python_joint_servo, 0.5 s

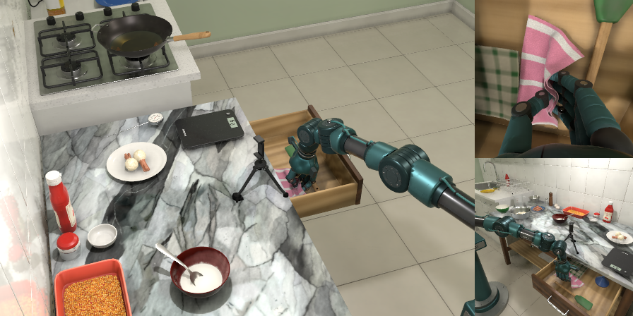R joints 69 82 27 -5 60 107, 343 -787 688, 11 -15 -98, -98 -16 -8, 0, tips 0 -8 145, 35 -3 145, 12 5 149, -12 6 147, -35 -3 145. Camera 942 623 2106, -20 -73 -65, -96 29 -3
arm.servo_j([1.204, 1.430, 0.475, -0.092, 1.056, 1.872])
arm.gripper.move(0.000)
arm.move_thumb(0.000, -0.008, 0.145)
arm.move_index(0.035, -0.003, 0.145)
arm.move_middle(0.012, 0.005, 0.149)
arm.move_ring(-0.012, 0.006, 0.147)
arm.move_little(-0.035, -0.003, 0.145)

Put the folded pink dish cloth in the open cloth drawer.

arm.servo_j([1.212, 1.415, 0.499, -0.107, 1.049, 1.887])
arm.move_thumb(0.000, -0.009, 0.145)
arm.move_index(0.035, 0.006, 0.147)
arm.move_middle(0.012, 0.006, 0.146)
arm.move_little(-0.035, 0.006, 0.147)
